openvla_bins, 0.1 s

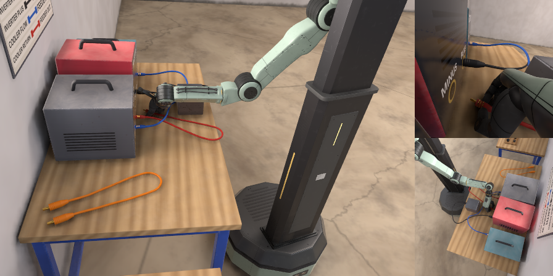R -269 -115 1626, -49 63 61, 23 -58 78, 4, tips 23 38 128, 25 69 130, 8 53 86, -13 49 77. Base. Camera 1725, 8 -79 -61

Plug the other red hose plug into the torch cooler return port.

129 126 127 128 130 129 0 128 127 129 127 129 128 128 128 127 128 128 127 128 128 128
